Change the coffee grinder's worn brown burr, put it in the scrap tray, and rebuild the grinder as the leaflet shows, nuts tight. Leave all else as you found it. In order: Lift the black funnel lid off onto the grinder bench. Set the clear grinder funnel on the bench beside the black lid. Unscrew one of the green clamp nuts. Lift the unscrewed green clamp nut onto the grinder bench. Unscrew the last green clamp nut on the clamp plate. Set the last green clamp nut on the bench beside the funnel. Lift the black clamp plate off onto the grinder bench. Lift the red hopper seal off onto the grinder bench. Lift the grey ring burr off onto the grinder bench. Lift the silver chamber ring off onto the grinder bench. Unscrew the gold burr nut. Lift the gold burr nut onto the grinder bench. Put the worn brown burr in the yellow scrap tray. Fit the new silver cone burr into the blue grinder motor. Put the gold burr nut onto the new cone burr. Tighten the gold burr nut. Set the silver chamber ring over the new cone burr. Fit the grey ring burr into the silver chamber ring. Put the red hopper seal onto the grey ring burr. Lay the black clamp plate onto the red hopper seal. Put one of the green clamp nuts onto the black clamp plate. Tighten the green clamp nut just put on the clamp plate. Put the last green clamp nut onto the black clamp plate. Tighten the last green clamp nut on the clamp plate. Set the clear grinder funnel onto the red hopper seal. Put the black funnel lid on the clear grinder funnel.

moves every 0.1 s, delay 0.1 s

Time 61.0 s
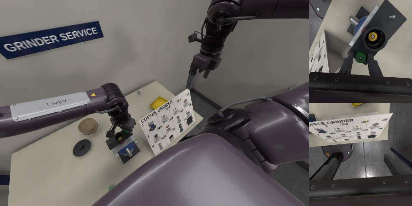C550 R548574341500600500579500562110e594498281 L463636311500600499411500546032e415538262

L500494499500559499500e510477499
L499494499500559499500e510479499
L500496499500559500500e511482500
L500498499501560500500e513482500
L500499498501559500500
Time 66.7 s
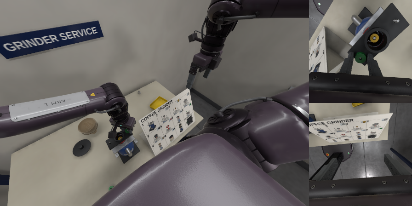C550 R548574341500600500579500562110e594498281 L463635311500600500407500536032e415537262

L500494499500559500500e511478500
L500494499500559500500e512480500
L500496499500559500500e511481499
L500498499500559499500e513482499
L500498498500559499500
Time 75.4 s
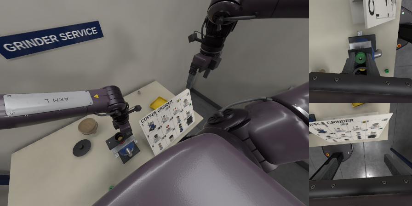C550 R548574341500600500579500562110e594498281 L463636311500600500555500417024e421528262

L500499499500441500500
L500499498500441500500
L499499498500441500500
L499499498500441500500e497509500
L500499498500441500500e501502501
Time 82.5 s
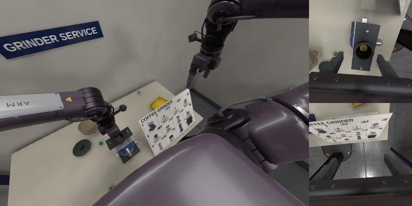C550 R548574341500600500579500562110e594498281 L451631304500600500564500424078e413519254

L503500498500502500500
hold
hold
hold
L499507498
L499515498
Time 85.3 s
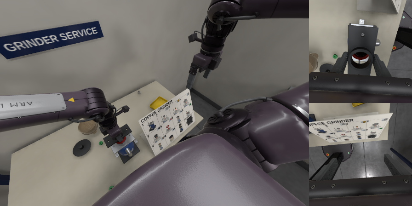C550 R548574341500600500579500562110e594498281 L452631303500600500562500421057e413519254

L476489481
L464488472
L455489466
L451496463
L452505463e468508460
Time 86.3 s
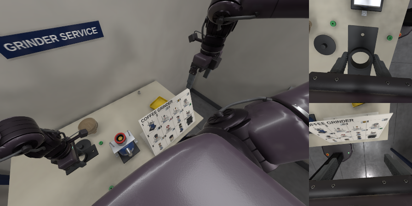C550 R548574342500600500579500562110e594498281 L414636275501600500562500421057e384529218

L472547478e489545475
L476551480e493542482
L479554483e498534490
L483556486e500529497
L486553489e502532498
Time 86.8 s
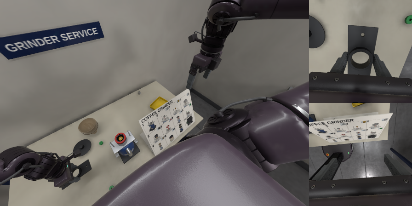C550 R548574342500600500579500562110e595498281 L398664264500600499562499421057e379552207

L491542493e503526502
L496531496e503518505
L500520499
L502513499
L501507499
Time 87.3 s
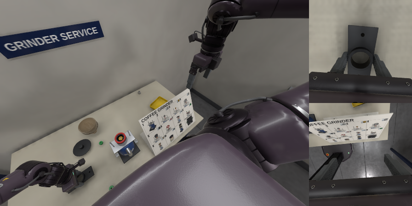C550 R548574342500600500579500562110e595498281 L394685260500600500562500421057e380564208

hold
hold
hold
L501501500500500500521
hold
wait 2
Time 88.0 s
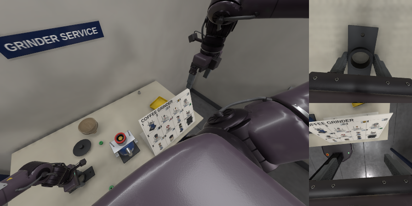C550 R548574342500600500579500562110e594498281 L394687260500600500562500421057e380565209

hold
hold
hold
hold
L501494498
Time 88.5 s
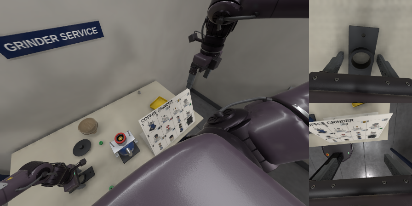C550 R548574342500600500579500562110e594498281 L394687260500600500562500421078e380565208

L503481499
L508467506
L518458512
L528455518
L533454523
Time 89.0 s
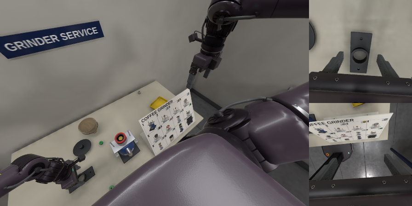C550 R548574342500600500579500562110e595498281 L400672264500600500562500422078e380560207

L535456527
L536460528
L538464529e509486538
L541466530e512485542
L544468531e518479546
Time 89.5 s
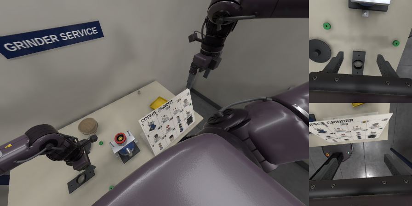C550 R548574342500600500579500562110e594498281 L419650280500600500562500422078e382552221

L545471532e524473548
L545476533e530473547
L545481532e534475543
L540485528e533481536
L531491520e526492526
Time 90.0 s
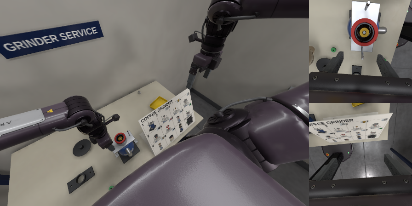C550 R548574342500600500579500562110e594498281 L444636297500600499562500421078e396539246

L521496513
L512497507
L506498503
hold
hold
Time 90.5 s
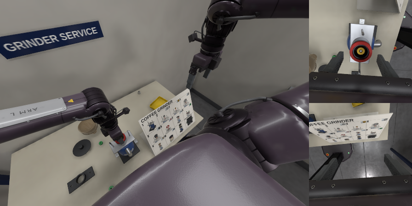C550 R548574341500600500579500562110e594498281 L452635303500600499562500422078e405537255

hold
L500507498
L500513498
L500515498
L500513499500500500460
L500508499500500500460
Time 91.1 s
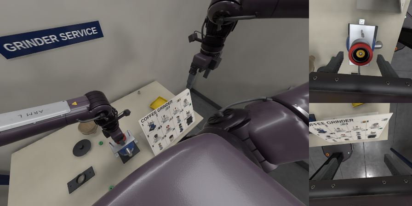C550 R548574342500600500579500562110e594498281 L452639303500600499562500421078e405540256

L500502499501500500460
hold
L500499498500500500460
L499499498500500500490
L500498498500500500490
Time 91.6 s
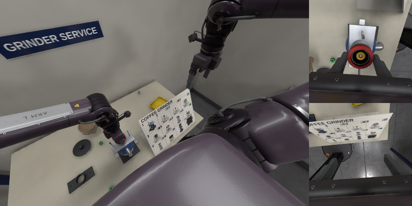C550 R548574341500600500579500562110e594498281 L452641303500600500562500422059e405541256

L500489499500500500490
L501479499
L501475498
L501478497e501483497
L500487498e502486498
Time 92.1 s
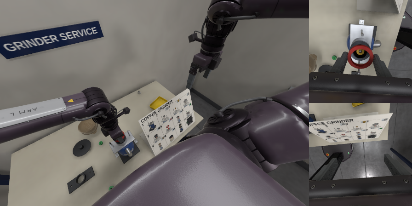C550 R548574341500600500579500562110e594498281 L453633303500600500562500421059e405537255

hold
hold
hold
hold
L500499498
hold
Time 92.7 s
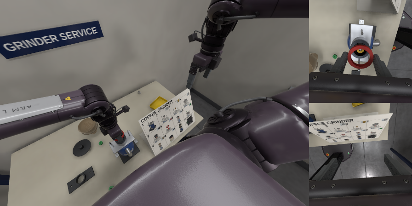C550 R548574341500600500579500562110e594498281 L453631303500600500562500422059e405533254

hold
hold
L487496496
L473493492
L459494488
L450499486
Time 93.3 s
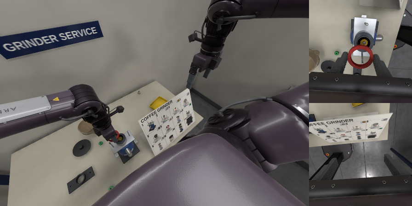C551 R548574341500600500579500562110e594498281 L445629301500600500562500421059e402532250

L449510486
L452522488
L458533489
L463540489
L469546489
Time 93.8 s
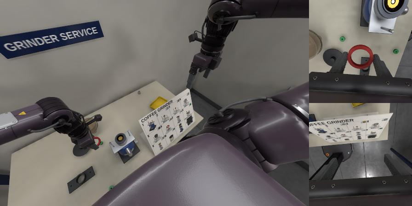C550 R548574342500600500579500562110e594498281 L420640295500600499562499422059e391536238

L474549489e496524499
L479550492
L483550495
L487551496
L489549497e504539503
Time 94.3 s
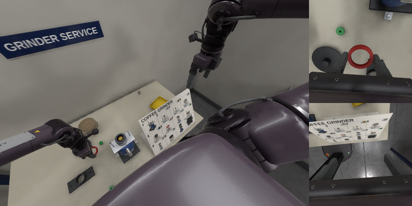C550 R548574342500600500579500562110e594498281 L407668291500600499562499422059e389550237

L493540497e503537497
L497528498e504529498
L499519499
L501513500
L501506500
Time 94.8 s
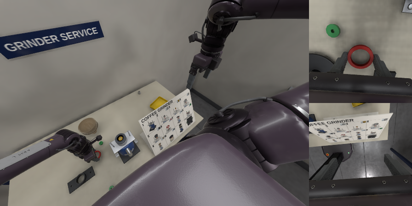C550 R549574342500600500579500562110e595498281 L405686291500600499562500422059e391566237

L500501499
hold
hold
L500500498500500499519
hold
L500501498500500500500
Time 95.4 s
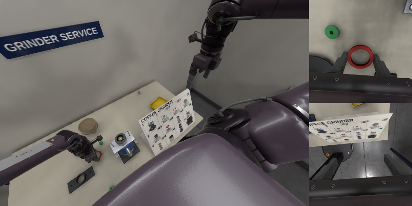C550 R548574342500600500579500562110e594498281 L405687291500600500562500421059e391567238

hold
L500500499
hold
L500493499
L501480499
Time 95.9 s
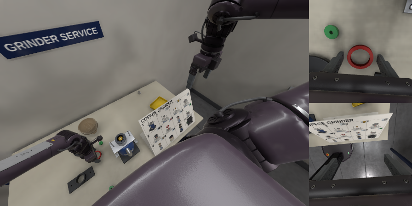C550 R548574342500600500579500562110e594498281 L405687291500600500562500421078e391567238

L503464500
L508451501
L512445503
L515445504
L520446504
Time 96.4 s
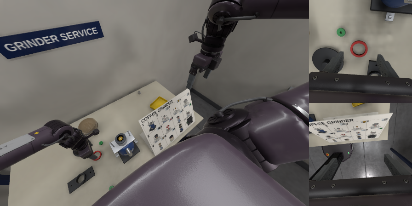C550 R549574342500600500579500562110e594498281 L409664293500600500562500421078e387556234

L524446505
L529449506
L534452508e510472513
L539459509e517468520
L544467510e524469526
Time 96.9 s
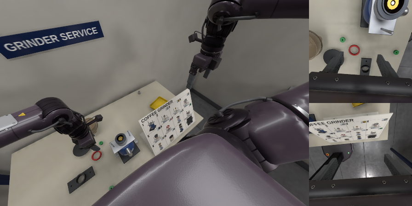C550 R548574342500600500579500562110e595498281 L424636297500600500562500422078e389541236

L548481510e526479528
L548496510e526495530
L541508509
L529514506
L519514503
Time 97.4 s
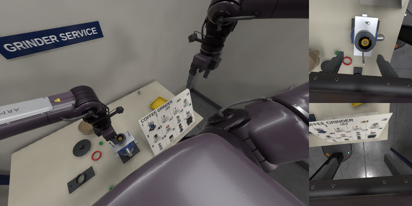C550 R548574342500600500579500562110e594498281 L448632302500600499562500421078e401533251

L511510500
L505506499
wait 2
L500499499
hold
L500503499
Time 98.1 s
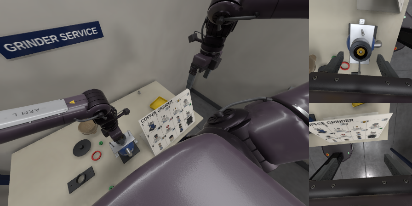C550 R548574341500600500579500562110e594498281 L452636303500600500562500421078e405537255

L500511498
L500516498
L501517499
L501513499500500500460
L500506499500500500460
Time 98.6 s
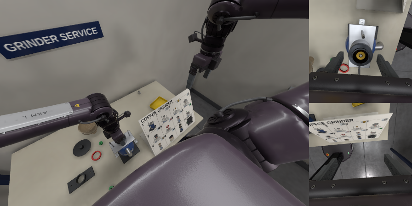C550 R548574342500600500579500562110e594498281 L453642303500600500562500421078e406540256

L500500499501500500460
L500499498501500500460
L500499498500499500460
L500499498500500500490
L500494499500500500490
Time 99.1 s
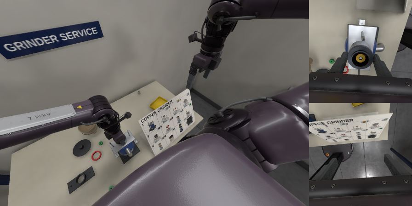C550 R548574341500600500579500562110e594498281 L453644303500600500562500422060e406542257

L500486498500500500490
L500475498
L499465498
L500463499
L500470499e501481495
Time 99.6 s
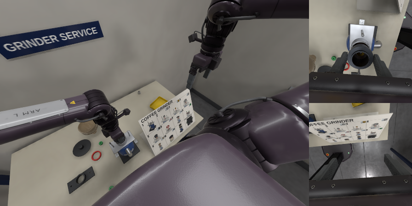C550 R548574341500600500579500562110e594498281 L453634303500600500562500422059e405536254

L500480499e503483497
Le503490499
hold
hold
hold
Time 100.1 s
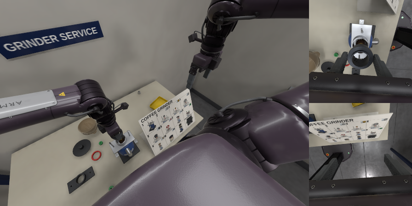C550 R548574341500600500579500562110e594498281 L453626303500600500562500422059e406529253

L493494487
L486491475
L478492463
L472498455
L469510454
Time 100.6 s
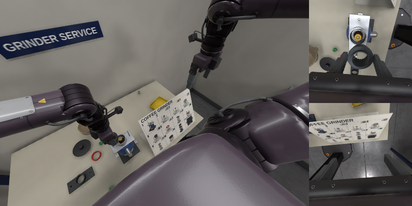C551 R548574341500600500579500562110e594498280 L447623294500600500562500422059e398528244

L470522457
L476532463
L481539469e486520481
L484546475e489522487
L487549480e493526494
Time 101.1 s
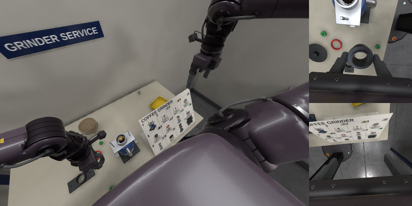C550 R548574342500600500579500562110e594498281 L433637274500600500562500422059e386535228

L490552483e495528498
L493553486e496536497
L494552489e497542495
L495549491e500541495
L497538494e501533494
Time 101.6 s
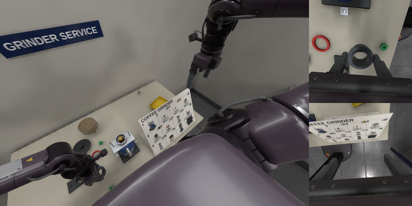C550 R548574342500600500579500562110e594498281 L428666265500600499562499422059e383553225

L499526497e502524496
L500517499e502513500
L500511499e502507502
L500505499e501502502
hold
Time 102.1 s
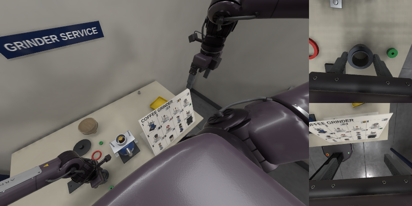C550 R548574342500600500579500562110e594498281 L427681264500600500562500422059e384565224

hold
hold
L500501499500501500518
hold
hold
hold
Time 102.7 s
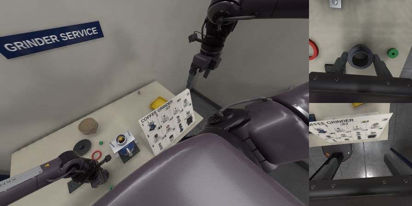C550 R548574342500600500579500562110e594498281 L426681264500600500562500421062e384565225

hold
hold
L501491499
L501477500
L502462502
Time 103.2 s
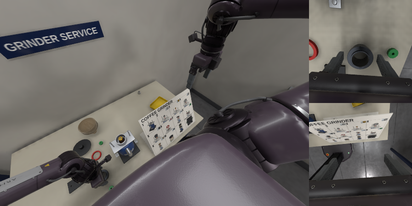C550 R548574342500600500579500562110e594498281 L427680264500600499561500421077e384564224

L503449504
L506442507500499500500
L510441511
L513443517e505470513
L516447525e509468521
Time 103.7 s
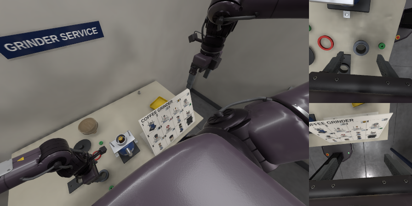C550 R548574342500600500579500562110e594498281 L430653268500600500562500422077e382551223

L521454533e517465532
L526461540e526462540
L530474544e533469544
L533490547e535487545
L530507544
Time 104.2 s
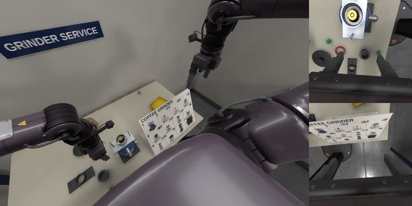C550 R548574342500600500579500562110e594498281 L442631287500600499562500422077e393532240

L523525535
L514533523
L506530509
L501523500
L499518498
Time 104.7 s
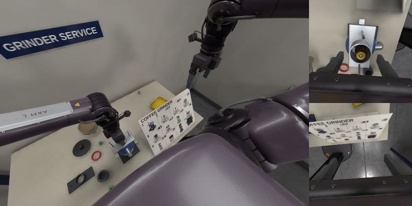C551 R548574341500600500579500562110e594498280 L452642303500600499562499422077e406540256

L499513499501500500460
L500506499501500500460
L500501498500500500460
hold
L499499499500500500460
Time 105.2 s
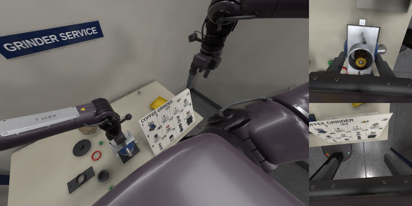C550 R548574341500600500579500562110e594498281 L452648303500600500562500422062e407543257

L500499499500500500490
L500493498500500500490
L500482498501500500490
L500470498
L500460498
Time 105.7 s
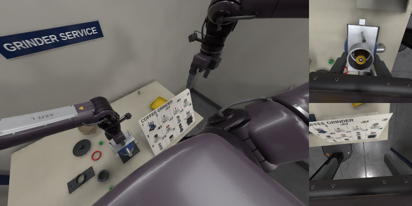C550 R548574341500600500579500562110e594498281 L453645303500600500562500422059e406541257

L500460498
L501468499
L500480499
L500492499
hold
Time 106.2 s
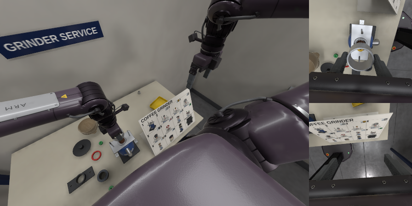C550 R548574342500600500579500562110e594498281 L453627303500600500562500422059e405532253

hold
hold
L499494485
L497491471
L495497457e485486479
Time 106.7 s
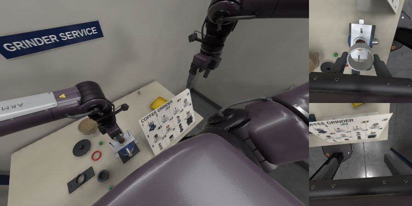C551 R548574341500600500579500562110e594498280 L453626301500600500562500422059e404531252

L494508448e485488478
L495525450e483505483
L496540458e485524492
L496549467e487535497
L496552475
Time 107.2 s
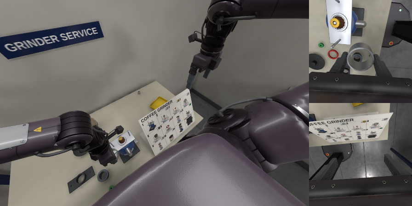C550 R548574342500600500579500562110e594498282 L450636278500600500562500422059e395532243

L496555479
L496556482
L497556483
L498553486e500539498
L499542491e499539492
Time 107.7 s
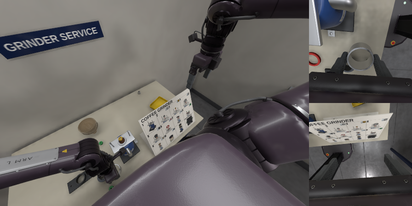C550 R548574342500600500579500562110e594498281 L448666267500600500562500422059e393553244

L499530495500501500500e499531491
L500520498e500519495
L501513499
L500506499
L500502499
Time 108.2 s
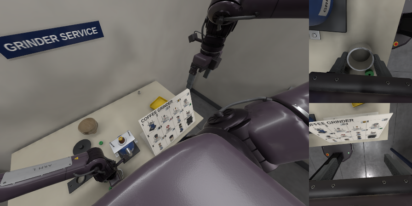C550 R548574342500600500579500562110e594498281 L448682264500600500561500421059e393568241

hold
hold
L500502499500499500519
hold
hold
hold
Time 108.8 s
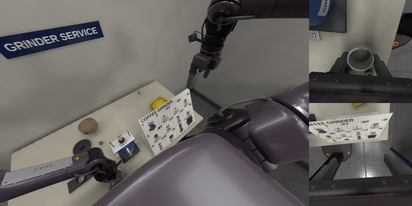C550 R548574342500600500579500562110e594498281 L448682265500600500562500421060e393568241

hold
L500499499
L500497499
L500485499500502500500
L499470499500504500500
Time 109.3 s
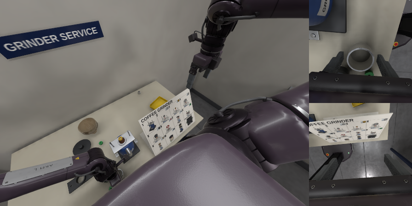C550 R548574342500600500579500562110e594498281 L448682264500600499562500421078e393568241

L500456501500507500500
L501447503500511500500
L500442506500513500500
L500440509500513500462
L501441513500513500500e501458498
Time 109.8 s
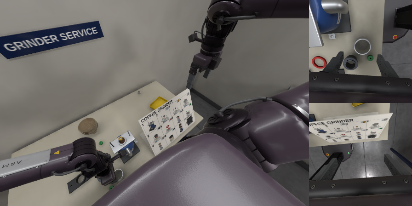C550 R548574342500600500579500562110e594498281 L448655267500600500547500412078e390552240

L503442519500513500500e506459501
L504447526499513500500e509465504
L505454534499513500500e517464510
L506469543500513500500e524468518
L507486549500513500500e527483525
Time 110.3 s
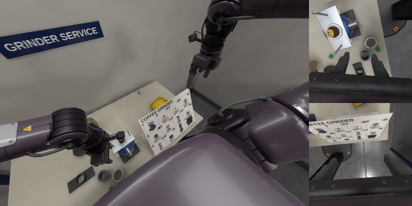C550 R548574342500600500579500562110e594498281 L450627282500600500524500403044e394531241

L506510547500513500500e526503530
L505530540500512500500
L503537526500510500500
L502535512501508500500e508526515
L501527503
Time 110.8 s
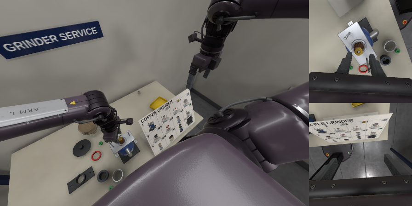C551 R548574341500600500579500562110e594498281 L453638303500600499502499400040e407532255

L500518498501502500460
L500508498
hold
hold
hold
